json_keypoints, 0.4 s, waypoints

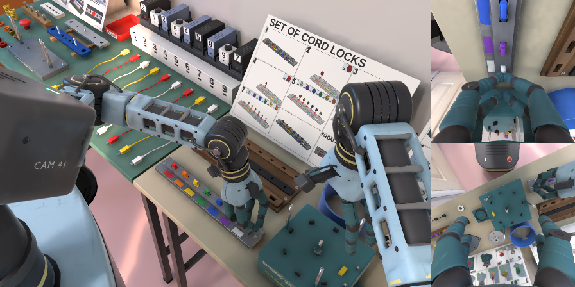R 470 55 249, 0 0 -100, 0 100 0, 112, tips 19 -66 131, 19 66 131, -19 66 131, -19 -66 131. L 398 198 51, 13 -31 -94, 93 37 0, 0, tips 18 6 131, 19 -4 131, -19 -6 131, -19 6 131. Base. Camera 158 -196 791, 26 63 -73, 92 -40 -2
{"right": {"points": [470.6, 55.4, 368.8, 470.4, -10.6, 248.9, 470.5, 121.1, 248.7], "thumb": [18.6, -65.8, 131.2], "index": [18.6, 65.7, 131.2], "middle": [-18.6, 65.7, 131.2], "ring": [-18.6, -65.7, 131.2]}, "left": {"points": [382.8, 235.2, 164.1, 407.4, 201.5, 51.1, 388.9, 194.1, 51.1], "thumb": [18.1, 5.7, 130.9], "index": [18.6, -4.2, 130.6], "middle": [-18.6, -5.5, 131.1], "ring": [-18.6, 6.1, 131.4]}, "base": [0.0, 0.0, 0.000]}

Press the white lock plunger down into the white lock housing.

{"right": {"points": [471.6, 56.0, 368.7, 471.3, -10.2, 248.8, 471.4, 121.5, 248.5]}, "left": {"points": [382.7, 235.8, 166.6, 407.1, 201.7, 53.7, 388.6, 194.3, 53.7], "thumb": [19.1, 3.6, 128.9], "index": [18.6, -0.1, 128.7], "middle": [-18.6, -0.5, 128.1], "ring": [-18.6, 1.0, 128.5]}, "base": [-0.1, 0.0, 0.000]}
